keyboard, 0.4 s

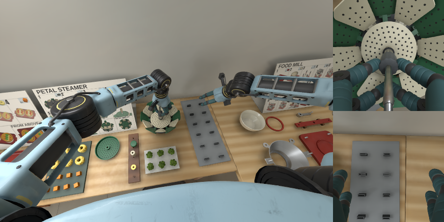R 247 531 415, -8 91 42, 98 0 19, 112, tips 18 -66 131, 19 65 131, -19 65 132, -19 -65 131. L -25 589 383, 0 100 -1, -82 0 57, 18, tips 20 17 130, 19 -17 130, -19 -5 126, -19 5 126. Base. Head -9 57. Camera 705, 0 84 54, 100 0 0

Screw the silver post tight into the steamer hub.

L> d4 s5 e16 x15
